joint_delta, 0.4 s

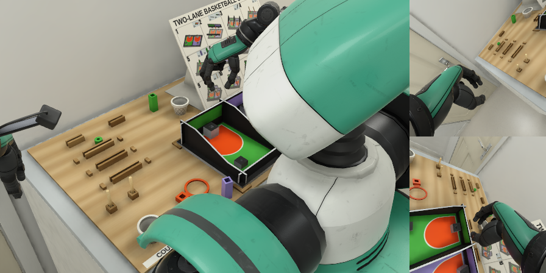R joints 81 76 -65 106 102 -62 -24, 506 -281 179, 8 0 -100, 64 76 5, 26, tips 15 26 124, 24 67 126, 6 68 125, -10 40 66, -22 39 60. L joints 78 84 -50 124 88 -74 21, 444 279 243, 0 0 -100, -94 34 -1, 24, tips 15 -27 124, 24 -67 125, 6 -66 125, -10 -40 66, -22 -40 59. Torso joints 255. Base. Camera -110 368 707, 57 -54 -62, -69 -72 0

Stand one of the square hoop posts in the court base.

R518502506476427490638499t500500500i500500500m500500500r500500500l500500500 L500500500500500500500501t500500500i500500500m500500500r500500500l501500500 B500500500
